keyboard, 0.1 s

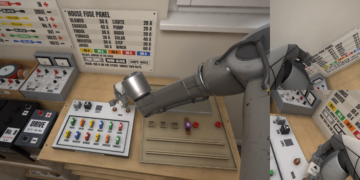R -73 585 428, 0 100 -2, -46 1 89, 23, tips 15 30 134, 25 70 135, 7 69 135, -11 47 60. L -246 92 437, 0 100 0, -2 0 -100, 104, tips 9 10 133, 25 -112 135, 7 -113 135, -11 -113 131. Base. Camera 711, -2 76 65, 100 3 0

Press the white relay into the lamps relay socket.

R> a13 f1 w4 e4 x15
